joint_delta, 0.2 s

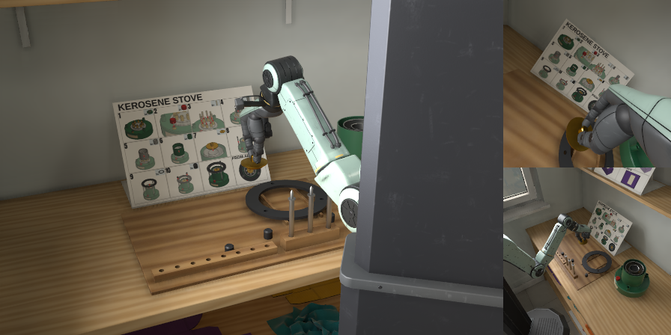R joints -48 14 118 -8 -96 10, 444 399 192, 0 1 -100, 82 57 0, 1, tips 19 41 149, 21 70 150, 8 53 77, -14 51 68. Torso joints 730. Base. Camera -787 89 721, 88 23 -41, 24 -97 -2

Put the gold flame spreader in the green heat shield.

R548535506500460485499t502513497i502487496m500500500r500500500 B500500500
